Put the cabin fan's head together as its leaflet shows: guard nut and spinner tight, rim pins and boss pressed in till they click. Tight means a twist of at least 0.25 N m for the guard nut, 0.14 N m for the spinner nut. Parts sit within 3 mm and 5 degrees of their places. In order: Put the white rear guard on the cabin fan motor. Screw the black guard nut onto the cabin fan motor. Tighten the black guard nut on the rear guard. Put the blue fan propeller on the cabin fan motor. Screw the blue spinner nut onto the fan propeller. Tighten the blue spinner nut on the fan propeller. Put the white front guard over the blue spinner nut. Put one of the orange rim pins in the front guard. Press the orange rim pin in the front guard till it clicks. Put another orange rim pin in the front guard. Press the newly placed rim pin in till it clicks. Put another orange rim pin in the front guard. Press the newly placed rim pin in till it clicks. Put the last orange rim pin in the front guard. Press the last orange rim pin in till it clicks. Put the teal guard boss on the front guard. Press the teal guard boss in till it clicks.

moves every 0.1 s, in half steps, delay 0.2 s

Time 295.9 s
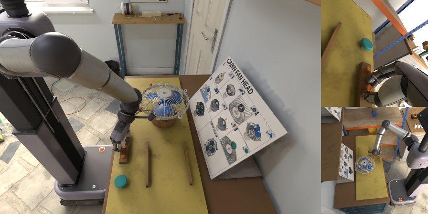C544 R468648348500600500447500415015t513525604i520553605m505552605r492533555e449546336

Rt500504500i500494500m500495500
Rt500499500m500499500
Rt500504499i499498499m500498499
R498500503t500508497i499498498m500497497r500500498
R498502503t500507498i499499498m500498498
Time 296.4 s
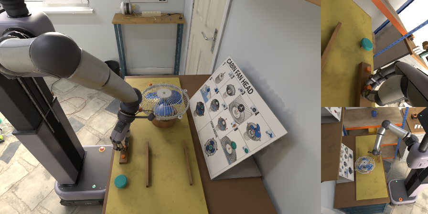C544 R468648348500600500447500415009t513526605i521546606m505548606r492533555e449546336

Rt500507498i499497499m500497499r500500497
R499502502
Rm500496499r500500498
Rt501507499i499496499m499495499r500501498
Rt501508498m499495498
